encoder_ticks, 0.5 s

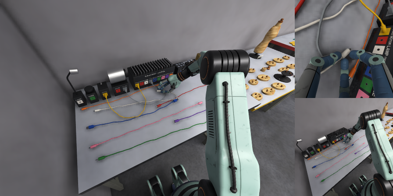R joints 29 41 79 -125 -67 107, 567 -130 22, 29 62 -73, 89 9 44, 14, tips 0 -15 149, 20 11 147, -5 5 147. Torso joints 165. Base. Camera 53 181 593, 62 -24 -75, -37 -93 0
2375,2515,2947,621,1291,3261,14,0,-15,149,20,11,147,-5,5,147,165,0,0,2048

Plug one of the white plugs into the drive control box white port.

2350,2514,2935,587,1285,3263,11,0,-9,146,20,11,147,-8,5,147,165,0,0,2048
